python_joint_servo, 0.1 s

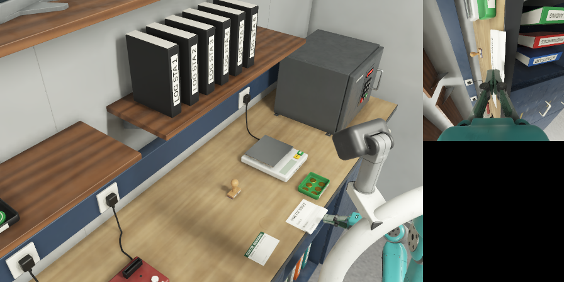R joints 20 -20 144 61 -83 40, 674 81 940, 64 69 -32, -22 -23 -95, 0. Camera -234 647 2029, 79 -12 -60, -14 -99 1
arm.servo_j([0.345, -0.344, 2.516, 1.071, -1.448, 0.705])
arm.gripper.move(0.000)

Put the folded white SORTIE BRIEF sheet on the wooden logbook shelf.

arm.servo_j([0.392, -0.449, 2.454, 1.207, -1.299, 0.531])
arm.gripper.move(0.040)
